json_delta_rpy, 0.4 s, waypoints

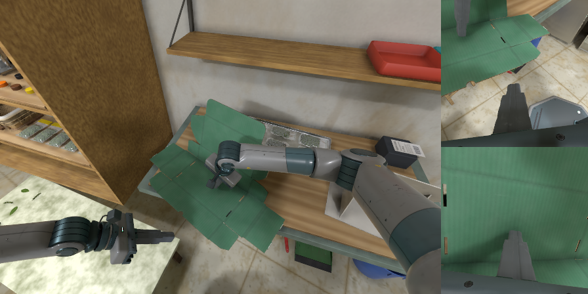R 577 16 860, 23 16 -96, 61 74 27, 0. L 358 162 899, 21 -73 -64, -88 -43 20, 0. Base. Head 0 46. Camera 136 2 1539, 69 0 -72, 0 -100 0

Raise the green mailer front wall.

{"right": {"position": {"x": -0.4, "y": 0.0, "z": -0.5}}, "left": {"position": {"x": 32.9, "y": 35.6, "z": -15.0}, "rotation": {"roll": 26.6, "pitch": -26.1, "yaw": -28.5}}, "base": {"forward": -0.1, "left": -0.1, "turn_left": 0.0}}
